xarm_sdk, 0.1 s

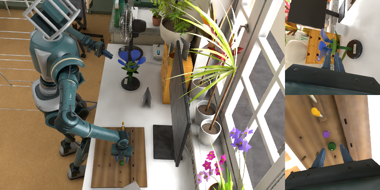R 186 -588 786, 0 0 -100, 86 -51 0, 46. L 401 109 945, 54 -80 -24, -14 20 -97, 11. Base. Camera -127 -1315 2111, 35 61 -71, 89 -44 6
right.set_servo_cartesian([186.4, -588.3, 786.2, -179.8, -0.2, 59.0])
right.set_gripper_position(355)
left.set_servo_cartesian([401.4, 109.3, 945.5, -104.0, -0.1, -145.8])
left.set_gripper_position(86)
base.move(0.0, 0.0, 0.0)

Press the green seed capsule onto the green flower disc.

right.set_servo_cartesian([186.4, -588.3, 783.2, -179.8, -0.2, 59.0])
base.move(0.1, 0.0, 0.0)
